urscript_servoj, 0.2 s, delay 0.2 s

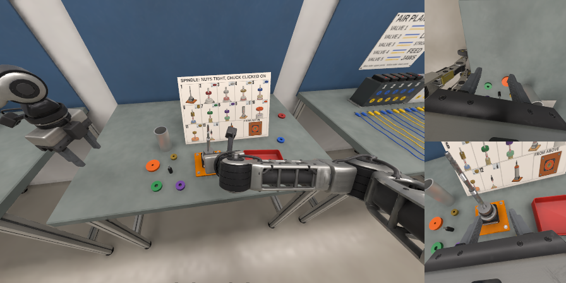R joints 55 26 -86 123 7 -90 -98, 433 -22 117, 76 11 -64, 15 -99 0, 60. L joints 113 76 -116 110 94 -85 117, 388 371 181, 0 0 -100, 99 -10 0, 58. Torso joints 484. Base. Head 0 46. Camera 121 0 509, 70 0 -72, 0 -100 0
servoj([0.9572, 0.4510, -1.5034, 2.1380, 0.1248, -1.5785, -1.7147]) # right
rq_move(116) # right
servoj([1.9654, 1.3306, -2.0179, 1.9195, 1.6322, -1.4825, 2.0351]) # left
rq_move(121) # left
set_torso([0.484])
set_base([0.000, 0.000, 0.0000])
set_head([-0.0007, 0.8021])

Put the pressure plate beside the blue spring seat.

servoj([0.9814, 0.3581, -1.5035, 1.9143, 0.1519, -1.4107, -1.7698]) # right
servoj([1.9655, 1.3315, -2.0178, 1.9201, 1.6326, -1.4823, 2.0348]) # left
set_base([0.000, 0.000, 0.0001])
set_head([-0.0024, 0.8011])
